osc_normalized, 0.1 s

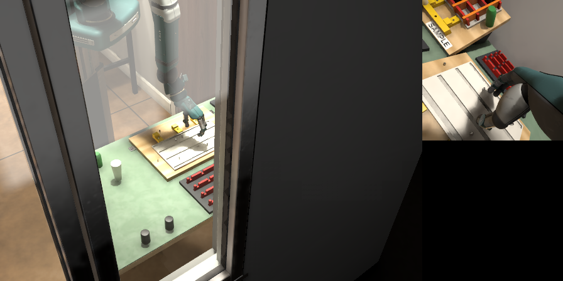R 492 -84 70, -5 4 -100, 96 -27 -6, 50, tips 15 14 125, 23 78 125, 6 81 125. Base. Camera 1104 -1374 1257, -29 69 -66, 92 39 1

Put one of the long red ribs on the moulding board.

[0.125, -0.088, -0.001, 0.021, -0.011, -0.031, 0.35, 0.000, 0.017, 0.001, 0.000, -0.020, 0.000, 0.000, -0.022, 0.001, 0.000, 0.000, 0.000]
